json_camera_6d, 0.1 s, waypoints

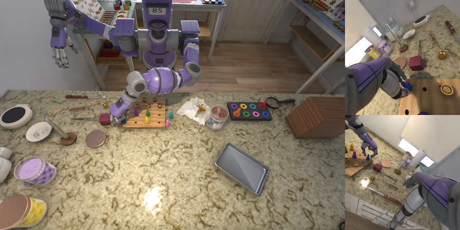R -509 -284 775, -3 58 81, -7 81 -58, 96, tips 15 -12 123, 21 106 124, 4 106 125, -13 107 122. L -247 15 755, -4 58 82, 84 -43 34, 25, tips 16 -27 124, 24 -66 126, 6 -67 125, -9 -40 66. Base. Camera 694, 4 -58 -82
{"right": {"position": [-0.509, -0.284, 0.775], "rotation": [0.997, 0.074, -0.011, -0.067, 0.811, -0.581], "gripper": 0.096, "thumb": [0.015, -0.012, 0.123], "index": [0.021, 0.106, 0.124], "middle": [0.004, 0.106, 0.125], "ring": [-0.013, 0.107, 0.122]}, "left": {"position": [-0.247, 0.015, 0.755], "rotation": [-0.546, -0.696, 0.467, 0.837, -0.427, 0.342], "gripper": 0.025, "thumb": [0.016, -0.027, 0.124], "index": [0.024, -0.066, 0.126], "middle": [0.006, -0.067, 0.125], "ring": [-0.009, -0.040, 0.066]}, "base": [0.000, 0.000, 0.000]}

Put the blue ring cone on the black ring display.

{"right": {"position": [-0.509, -0.285, 0.774], "rotation": [0.998, 0.064, -0.002, -0.053, 0.814, -0.578], "gripper": 0.096, "thumb": [0.015, -0.012, 0.123], "index": [0.021, 0.106, 0.124], "middle": [0.004, 0.106, 0.125], "ring": [-0.013, 0.107, 0.122]}, "left": {"position": [-0.247, 0.022, 0.765], "rotation": [-0.546, -0.696, 0.467, 0.837, -0.427, 0.342], "gripper": 0.017, "thumb": [0.015, -0.029, 0.124], "index": [0.024, -0.060, 0.126], "middle": [0.006, -0.061, 0.125], "ring": [-0.010, -0.041, 0.066]}, "base": [0.000, 0.001, 0.000]}
